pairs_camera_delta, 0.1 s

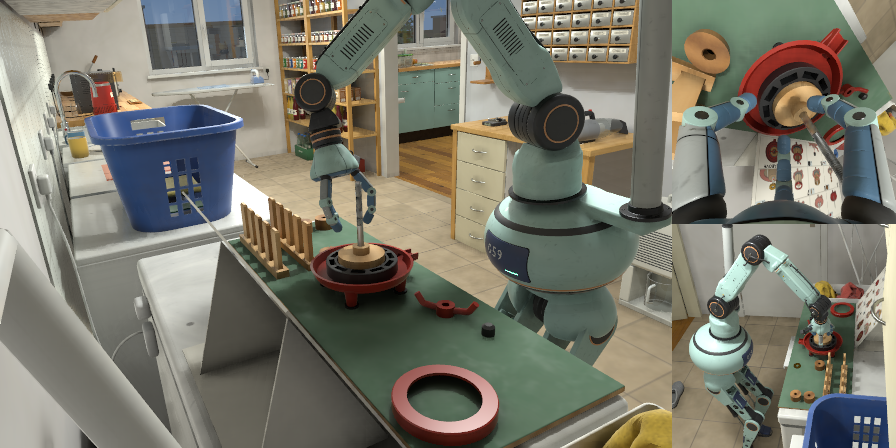R 22 -5 1005, 24 97 3, 46 -9 -88, 63, tips 0 -43 147, 33 19 147, -33 19 147. Base. Camera 473, -6 -94 -34

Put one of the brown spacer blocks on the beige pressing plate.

position x=-25 y=+0 z=+55 rotation rx=+10.4 ry=-7.1 rz=+5.1 grip=-3 thumb thumb_x=+0 thumb_y=+5 thumb_z=-1 index index_x=+0 index_y=+0 index_z=+0 middle middle_x=+0 middle_y=+0 middle_z=+0 | base forward=+0 left=+0 turn_left=+0.0
